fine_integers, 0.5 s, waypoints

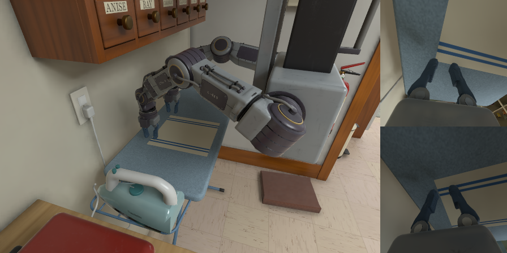R 511 -173 922, 0 0 -100, -99 -11 0, 22. L 488 57 922, 0 0 -100, -99 -10 0, 22. Base. Camera 54 636 1412, 34 -77 -54, -91 -41 0
51111,-17297,92243,23358,-21001,7,2157,48753,5659,92188,23290,-21046,-5,2237,0,0,0

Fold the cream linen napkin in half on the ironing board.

51495,-17280,89169,23353,-21008,24,2157,49109,5597,89123,23308,-21036,6,2236,-14,-2,3
